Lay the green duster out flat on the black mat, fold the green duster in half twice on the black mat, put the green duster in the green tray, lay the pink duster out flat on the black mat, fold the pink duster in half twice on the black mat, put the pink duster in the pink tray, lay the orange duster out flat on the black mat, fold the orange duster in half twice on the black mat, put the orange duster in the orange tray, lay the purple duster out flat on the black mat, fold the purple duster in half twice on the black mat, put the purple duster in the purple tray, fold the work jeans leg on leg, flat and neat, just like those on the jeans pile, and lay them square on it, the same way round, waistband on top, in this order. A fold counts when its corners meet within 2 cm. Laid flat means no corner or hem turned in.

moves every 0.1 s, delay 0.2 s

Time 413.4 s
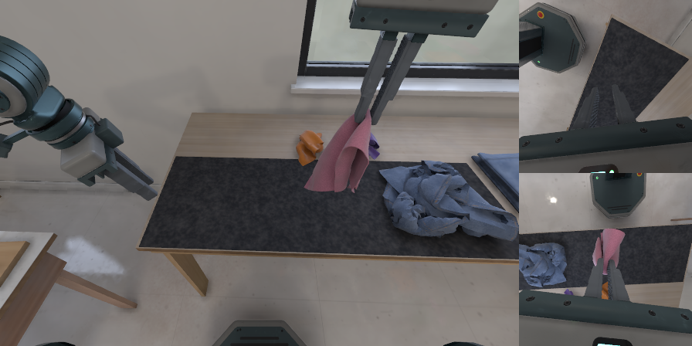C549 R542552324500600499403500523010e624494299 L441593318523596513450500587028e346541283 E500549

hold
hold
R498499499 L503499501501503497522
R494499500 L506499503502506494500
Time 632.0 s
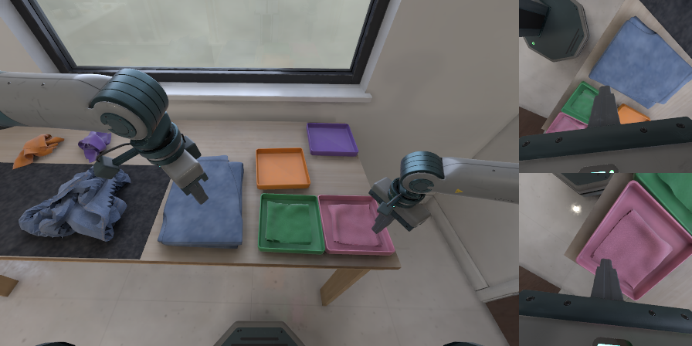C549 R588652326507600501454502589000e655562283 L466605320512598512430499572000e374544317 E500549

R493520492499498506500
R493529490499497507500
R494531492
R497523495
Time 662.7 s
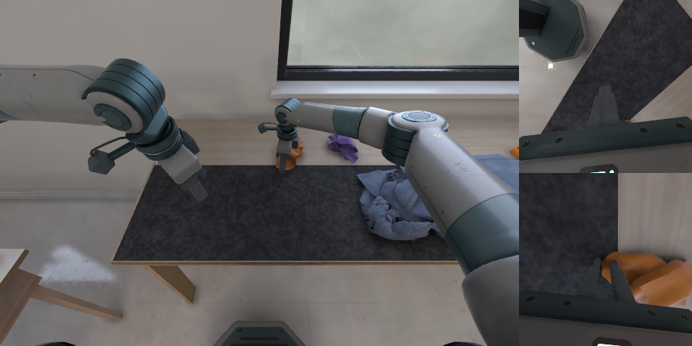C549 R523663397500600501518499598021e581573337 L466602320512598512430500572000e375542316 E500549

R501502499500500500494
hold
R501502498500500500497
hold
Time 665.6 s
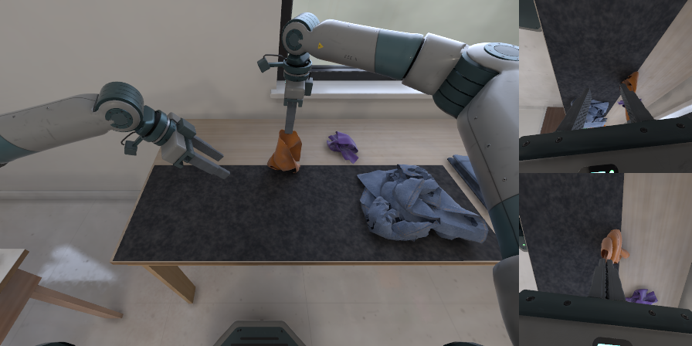C549 R522603385499600501512499599002e593539335 L475609350561577519469502595060e358566299 E500549

R501438475499496500500 L508502509505510483500
R502438474499496500500 L508503508504509483500
R501439471499496500500 L508505507503509482500
R499441469500496500500e500459487 L509506506502509482500
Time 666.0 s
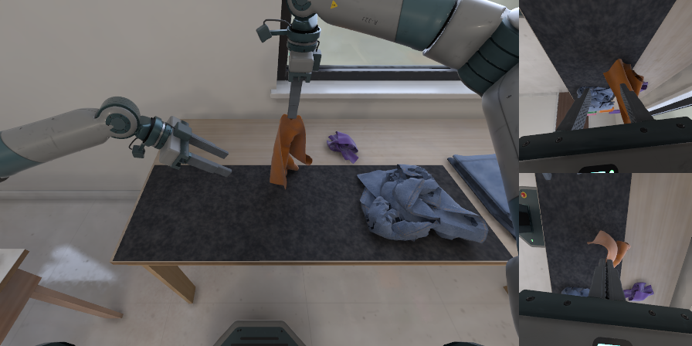C549 R522584378499600500508500600002e595527332 L477611353576564514481501598060e357573295 E500549

R498444467500496500500 L510506505502508482500
R498445464500495500500e500458484 L510506504502508482500
R499448464499496500500e500455480 L509505503503508482500
R499456469499496500500 L508504502503507484500
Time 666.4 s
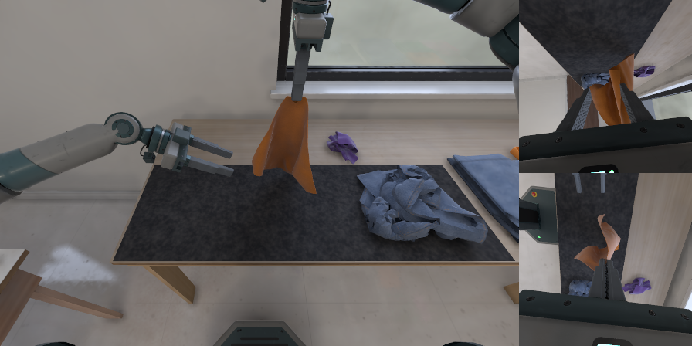C549 R522565368499600501504499600002e596514328 L480613356588548508491501600060e358584293 E500549

R498467476 L506503501502505488500
R499480485 L504501500
hold
hold
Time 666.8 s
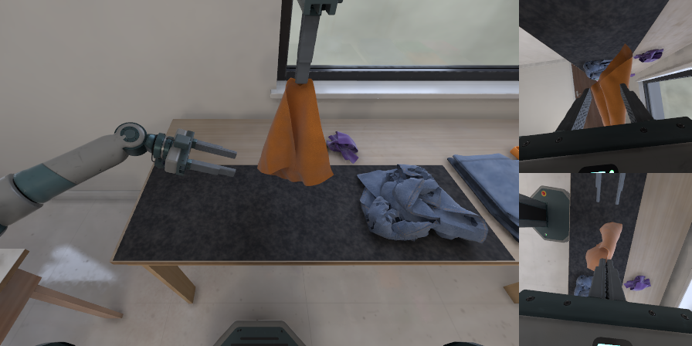C549 R521552360499600500500500600002e596504323 L482614357595532502498500600060e362593292 E500549

R501498498
hold
hold
hold
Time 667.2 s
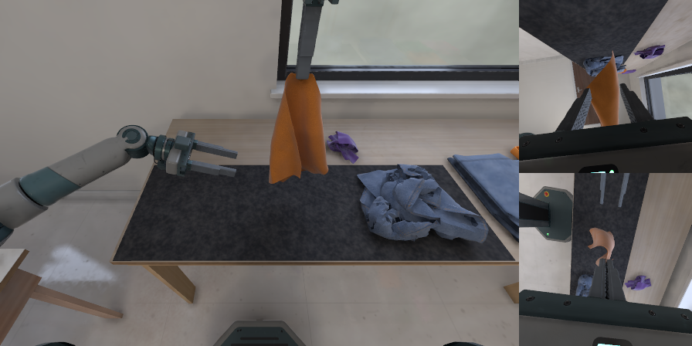C549 R521550358499600499500500600002e596503323 L482614357595531501499500600060e362594292 E500549

hold
R501499499
L502499499
L503499499
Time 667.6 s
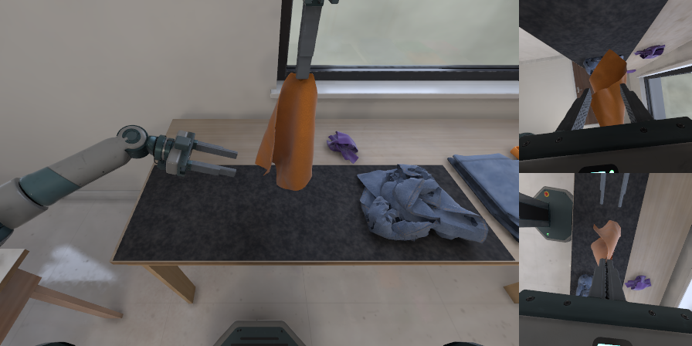C549 R521550358499600500500500600002e596503323 L482614357595531502498500600060e362594292 E500549

hold
hold
hold
hold
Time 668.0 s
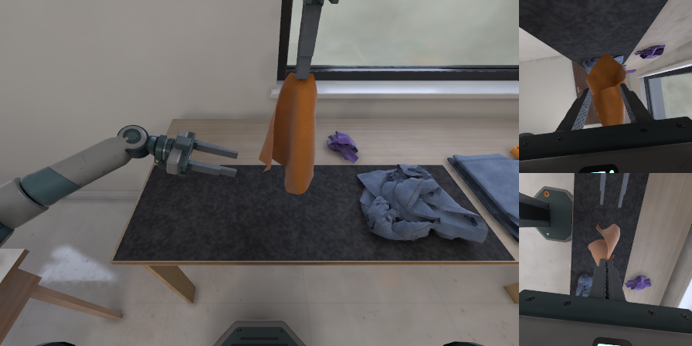C549 R521550359499600500500500600002e596503323 L483614357595531502498500600060e362594292 E500549

hold
hold
hold
hold
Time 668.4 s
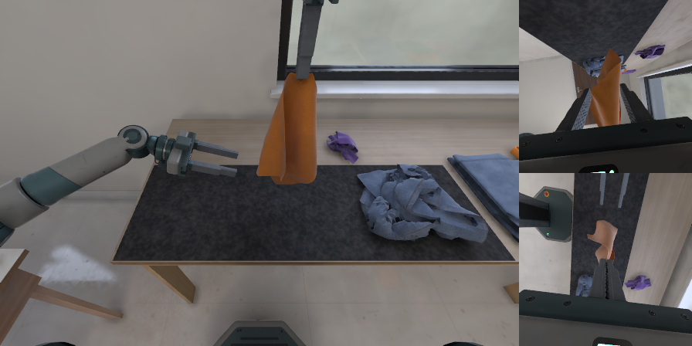C549 R521550359499600500500500600002e596503323 L483614357595531502498500600060e362594292 E500549

hold
hold
hold
hold
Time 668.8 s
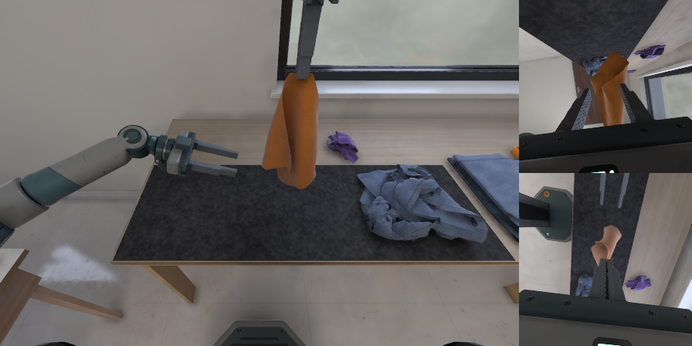C549 R521550359499600500500500600002e596503323 L483614357595531502498500600060e362594292 E500549

hold
hold
hold
hold
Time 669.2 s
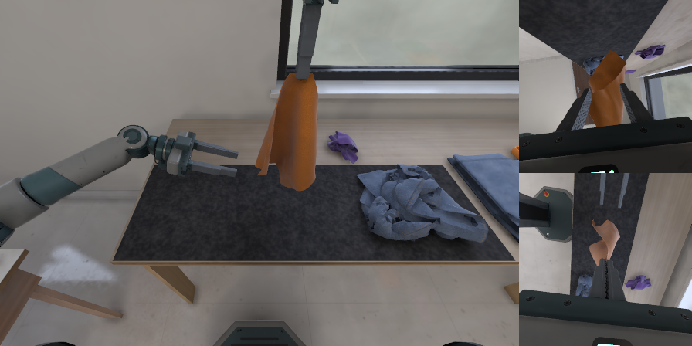C549 R521550359499600500500500600002e596503323 L483614357595531502498500600060e362594292 E500549

hold
hold
hold
hold
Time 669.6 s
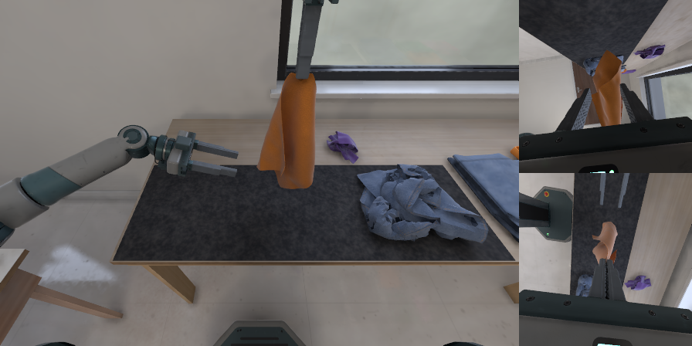C549 R521550359499600500500500600002e596503323 L483614357595531502498500600060e362594292 E500549

hold
hold
hold
hold
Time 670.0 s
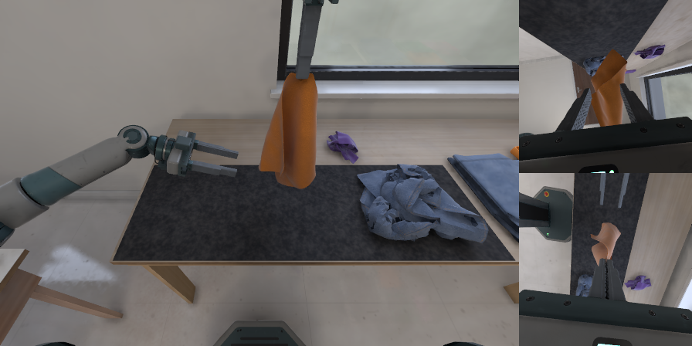C549 R521550359499600500500500600002e596503323 L483614357595531502498500600060e362594292 E500549

hold
hold
hold
hold
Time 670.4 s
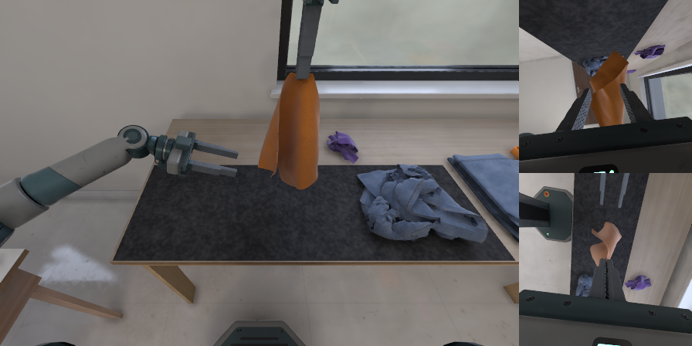C549 R521550359499600500500500600002e596503323 L483614357595531502498500600060e362594292 E500549

hold
hold
hold
hold
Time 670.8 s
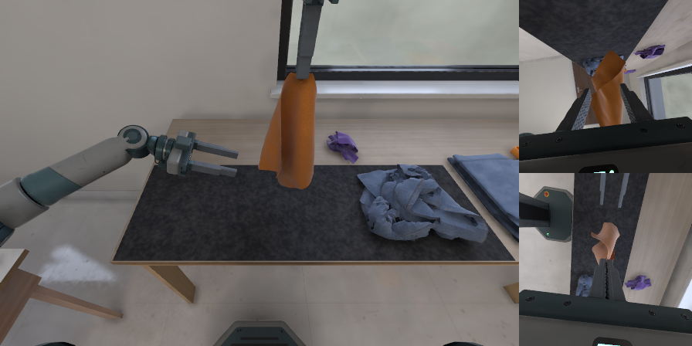C549 R521550359499600500500500600002e596503323 L483614357595531502498500600060e362594292 E500549

hold
hold
hold
hold
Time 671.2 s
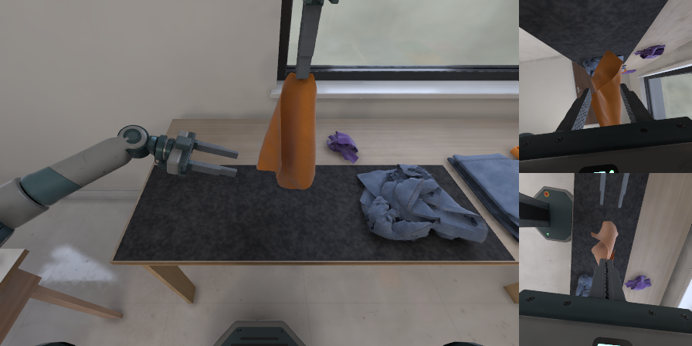C549 R521550359499600500500500600002e596503323 L483614357595531502498500600060e362594292 E500549

hold
hold
hold
hold
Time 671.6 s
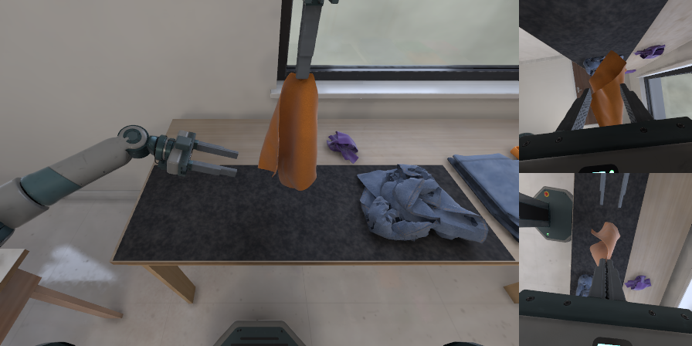C549 R521550359499600500500500600002e596503323 L483614357595531502498500600060e362594292 E500549

hold
R500499497500504500500 L501499499500500500484
R500499496500508500500
R500499495500514500500 L502498500500500499500
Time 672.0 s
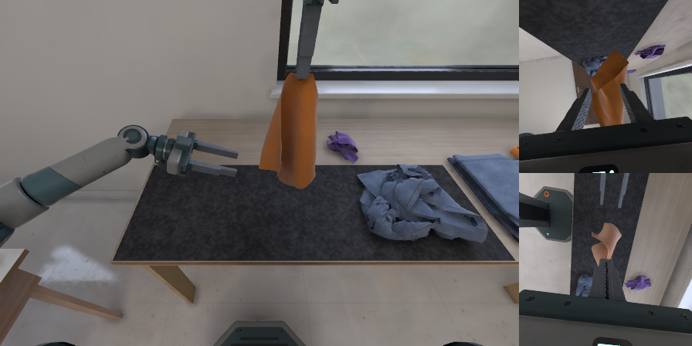C549 R521550359499600500500500600002e596503323 L483614357595531502498500600060e362594292 E500549

R500499494500518500500 L503497500
R500500494500521500500e500492496
R500500494500523500500 L504498500
R500499494500524500500 L504498500500500499500
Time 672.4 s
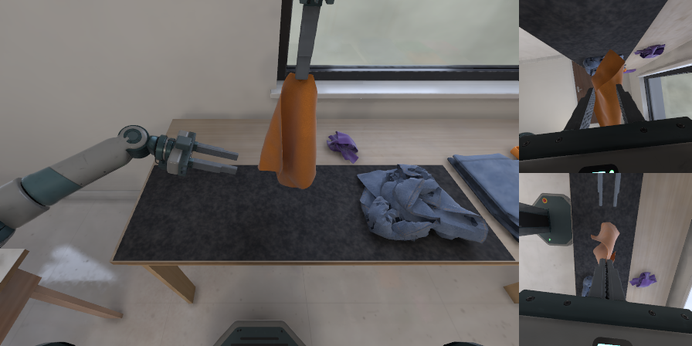C549 R521550357500600500515501599002e596502322 L483614357595530501499500600044e363594292 E500549

R500499493500524500500 L504498500
R500499493500523500500 L504498500
R501499493500523500500 L504498500
R501499493501523500500 L503497501
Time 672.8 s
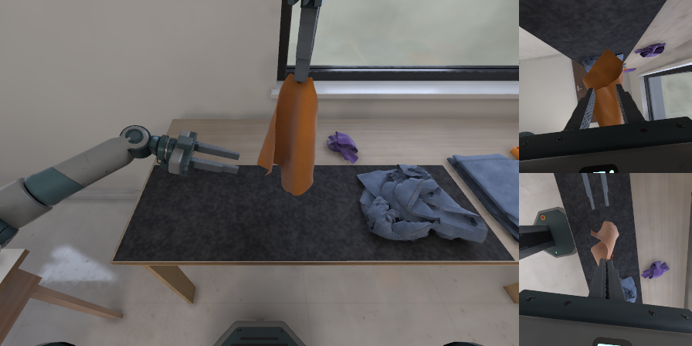C549 R520551356500600500539501592002e596499320 L484614357596529501499500600044e363595293 E500549

R501499493501524500500 L503497501500500499500
R501499493500524500500
R501499494500523500500 L503497500
R501499494500523501500 L503497500
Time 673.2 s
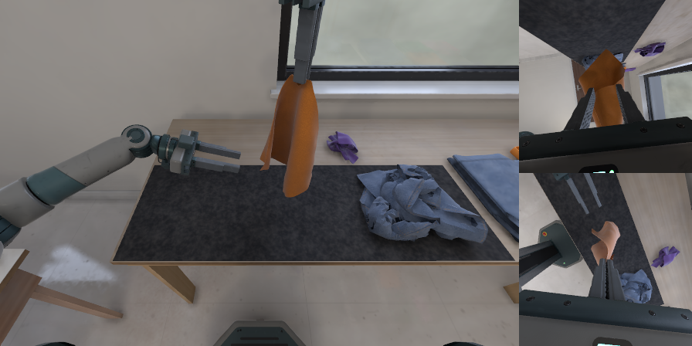C549 R521551354500600500561500579002e597497318 L485613358596529501499500600044e364595293 E500549

R501499494500523500500 L503497500501500499500
R501499494500524500500 L504497500
R501499494500523500500e498491494 L504497500500500499500
R500498493500523500500 L504497500500500499500e503499504
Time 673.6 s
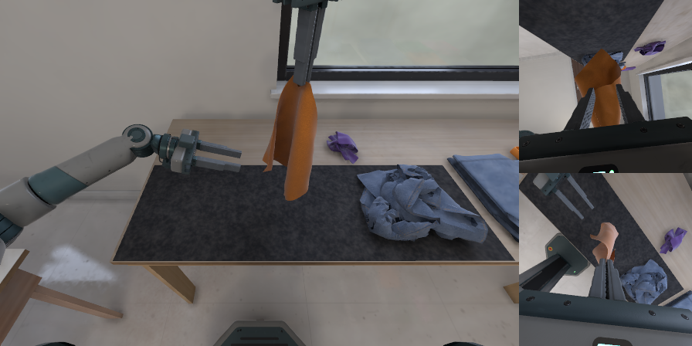C549 R521551352500600500579500561002e597494317 L486613358596528501499500600044e365596294 E500549

R500498493500523500500
R500499493500524500500 L503498500
R501500494500524500500 L504498501
R501500494501523500500 L504497501500500499500
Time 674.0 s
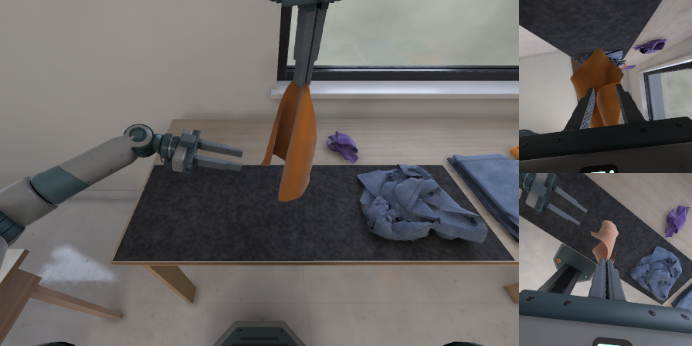C549 R521551350500600500592500539002e597491314 L486612359596527501499500600044e365595294 E500549

R501500495501522500500 L504497501
R502499495500519500500 L503497501
R502499496500515501500 L503498500
R501499497
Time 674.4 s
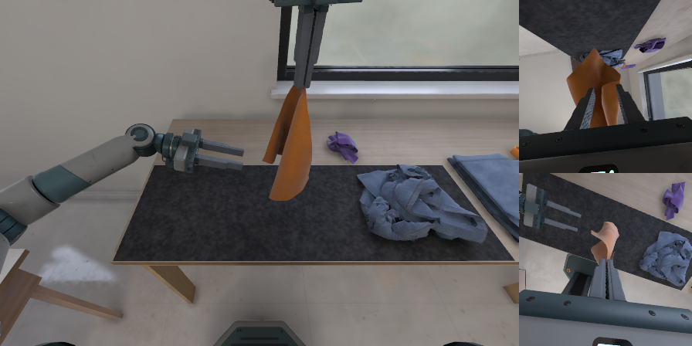C549 R521551349500600501599500515002e597488313 L487612359597526501499500600044e366596295 E500549

hold
R501499498500502500500
hold
hold
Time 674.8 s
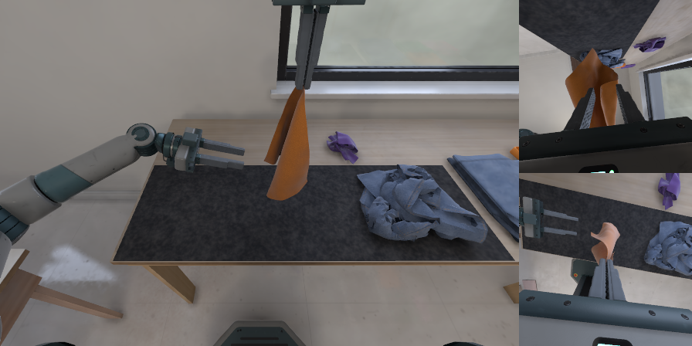C549 R521551348499600501600501505002e597488312 L488612360597526501499500600044e366596295 E500549

hold
hold
hold
hold
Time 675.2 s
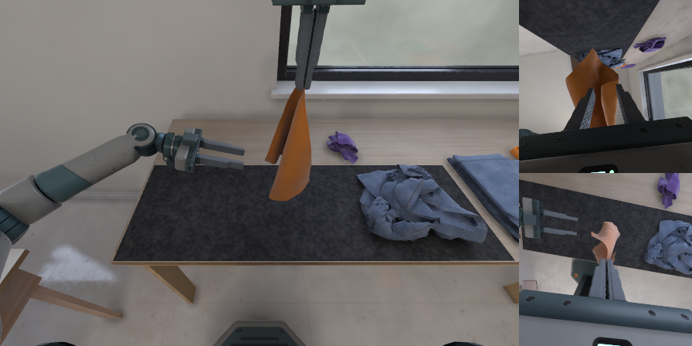C549 R521551348500600500600500504002e597488312 L488612360597526501499500600044e366596295 E500549

hold
hold
hold
hold
